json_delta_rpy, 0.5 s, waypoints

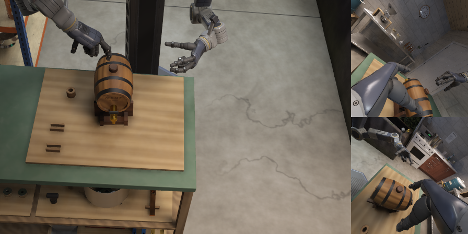R 439 -307 304, 1 0 -100, 31 95 0, 96, tips 15 -13 123, 24 103 125, 6 107 126, -10 41 65, -21 39 59. L 432 -22 239, -5 -100 0, -100 5 0, 96, tips 15 12 123, 24 -102 126, 6 -106 125, -10 -40 66, -21 -39 60. Base. Camera 1606 -399 1543, -56 20 -80, 22 97 9

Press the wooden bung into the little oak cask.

{"right": {"position": {"x": -4.0, "y": -63.9, "z": -0.8}, "rotation": {"roll": -0.2, "pitch": 0.1, "yaw": -0.1}, "thumb": {"thumb_x": -0.2, "thumb_y": 0.2, "thumb_z": -0.2}, "index": {"index_x": -0.4, "index_y": 3.1, "index_z": -1.2}, "middle": {"middle_x": 0.5, "middle_y": -0.5, "middle_z": -0.5}, "ring": {"ring_x": 0.0, "ring_y": -1.2, "ring_z": 1.2}, "little": {"little_x": 0.6, "little_y": 0.2, "little_z": -0.2}}, "left": {"position": {"x": 0.2, "y": 0.3, "z": -0.2}, "thumb": {"thumb_x": 0.0, "thumb_y": 0.2, "thumb_z": 0.1}, "index": {"index_x": 0.3, "index_y": -4.1, "index_z": -2.0}, "middle": {"middle_x": 0.4, "middle_y": -0.6, "middle_z": -0.2}, "ring": {"ring_x": -0.1, "ring_y": -0.1, "ring_z": -0.3}, "little": {"little_x": -0.3, "little_y": 0.6, "little_z": -0.3}}}
